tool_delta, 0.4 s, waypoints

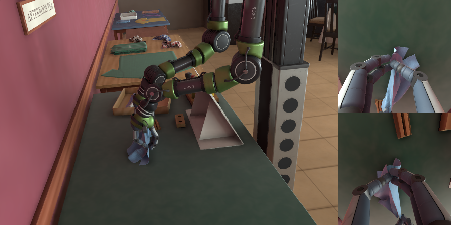R -150 660 1302, 5 100 1, 100 -6 3, 0, tips 0 -14 144, 12 -2 144, -12 -3 145. L -140 667 1113, 5 100 0, -99 5 -12, 0, tips 0 -1 143, 12 -17 144, -12 -11 147. Base. Camera 743, -3 42 90, 100 7 0

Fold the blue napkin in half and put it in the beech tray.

R511528527492501501500t500514494i500491495m500489495 L493473523509500501500t500486492i500504499m500517493 B500500500
